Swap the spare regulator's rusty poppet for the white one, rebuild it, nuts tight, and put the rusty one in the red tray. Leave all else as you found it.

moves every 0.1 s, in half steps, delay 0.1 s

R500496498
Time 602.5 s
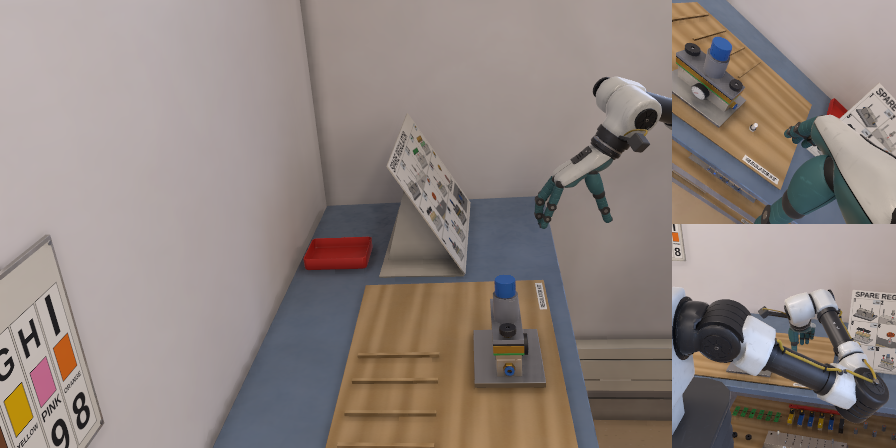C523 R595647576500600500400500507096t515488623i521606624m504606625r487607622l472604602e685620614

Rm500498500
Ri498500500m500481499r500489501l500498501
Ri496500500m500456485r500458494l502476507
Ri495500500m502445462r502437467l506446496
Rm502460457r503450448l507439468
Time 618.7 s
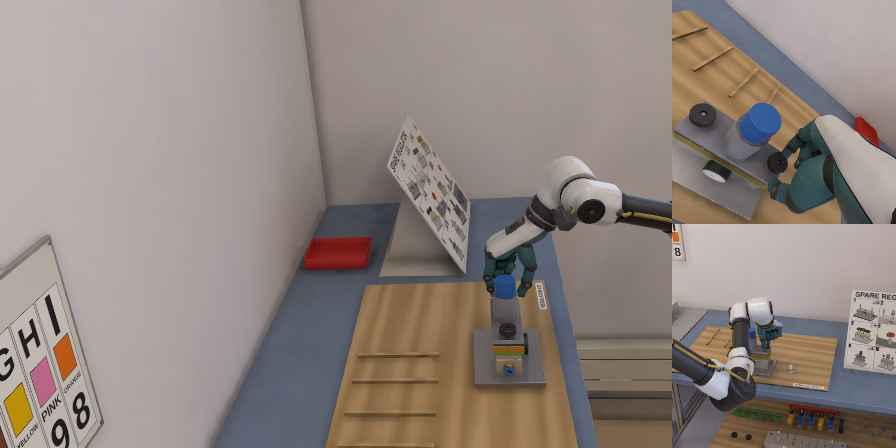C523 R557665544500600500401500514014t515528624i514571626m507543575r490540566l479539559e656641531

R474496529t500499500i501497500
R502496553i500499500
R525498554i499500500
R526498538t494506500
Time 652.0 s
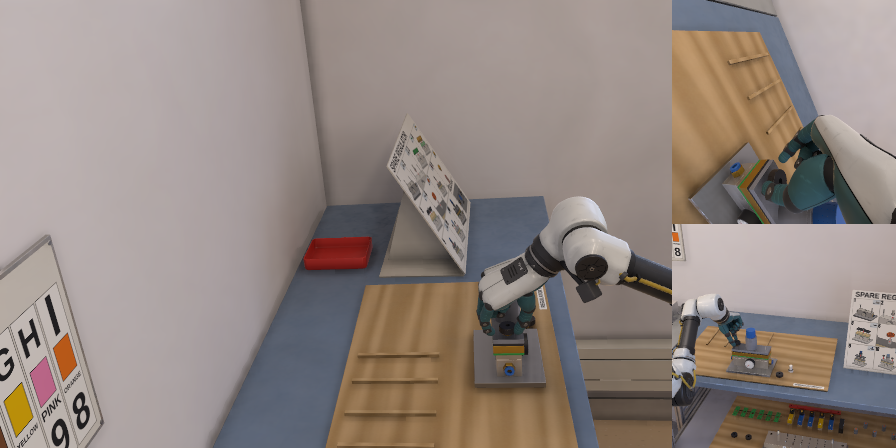C523 R551665521496593537401501488016t517524625i515566625m506544574r490540566l479539559e647652497

R534500475t498504499
R517498442
R493496440t500500499
R476496475t500499500i501493499
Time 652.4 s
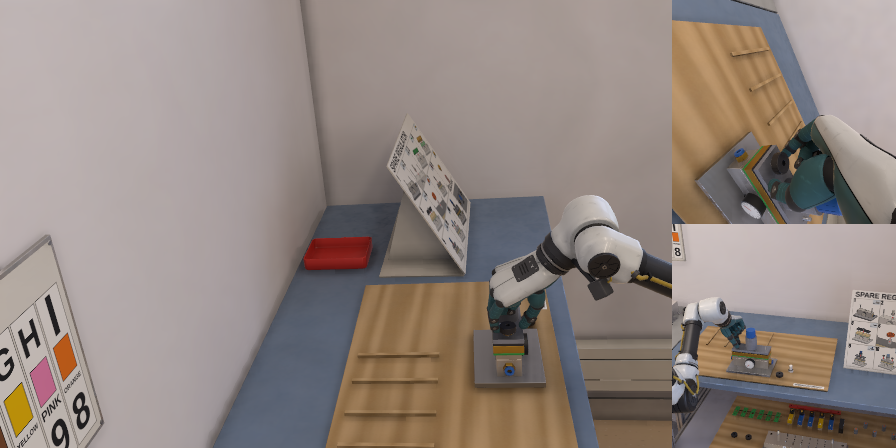C523 R554666515496593536401500488014t515528624i515570626m506544574r490540566l479539559e649654489

R471496522
R488496554i500499500
R512496556
R528500524t494507499
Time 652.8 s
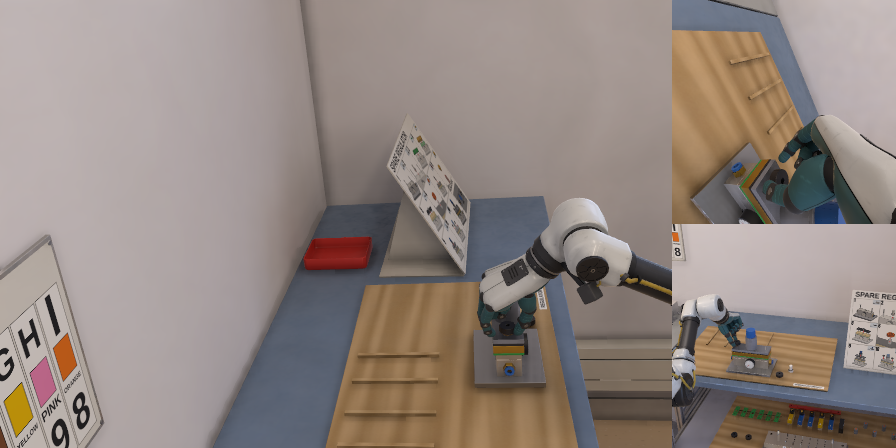C523 R550665519496593537401501488018t517522625i515566626m506544574r490540566l479539559e647652497

R533496478
R516494445t500501500
R494494442
R478496477i501492498
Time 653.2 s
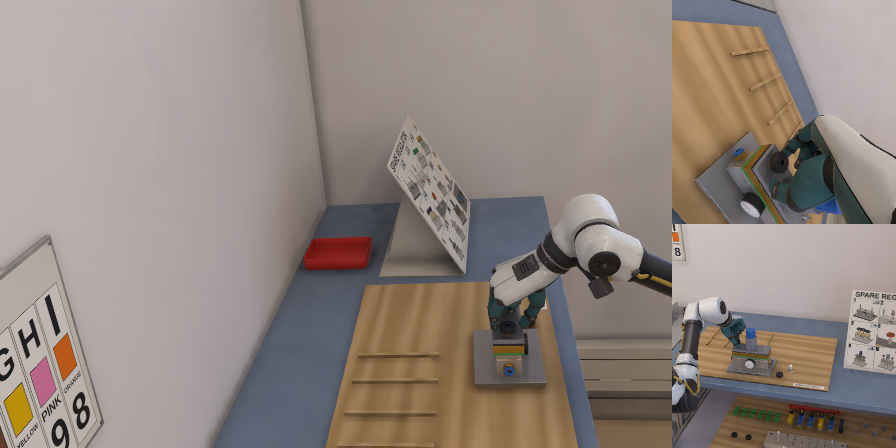C523 R554666516496593536401500488015t514528624i515570626m506544574r490540566l479539559e649654489

R470496520i500497499
R487496552i500499500
R511496552i500501500
R530498517t499507499
